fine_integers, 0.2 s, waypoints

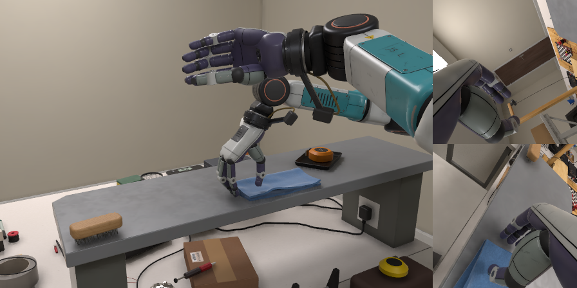R 687 -175 27, -15 -12 -98, 76 62 -20, 44, tips 15 18 122, 21 77 123, 4 77 123, -13 77 119, -28 79 107. L 699 108 311, 83 54 -15, -54 84 0, 30, tips 15 -25 122, 21 -70 123, 4 -70 123, -12 -71 120, -28 -72 108. Camera 486 720 409, 27 -91 -30, -96 -28 -1
68659,-17525,2737,-13014,-27500,2686,4431,1470,1757,12184,2106,7684,12317,428,7692,12275,-1270,7737,11942,-2803,7875,10705,69850,10789,31121,-4935,16731,4232,3032,1490,-2460,12185,2112,-7004,12273,406,-6980,12259,-1240,-7081,11969,-2775,-7246,10755

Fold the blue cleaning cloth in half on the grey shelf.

68715,-17526,1775,-13038,-27506,2661,4425,1478,1714,12193,2097,7648,12291,446,7729,12299,-1273,7740,11939,-2773,7832,10663,69819,10816,31147,-4940,16726,4230,3040,1534,-2435,12193,2096,-6948,12271,409,-6984,12256,-1244,-7090,11972,-2768,-7233,10755
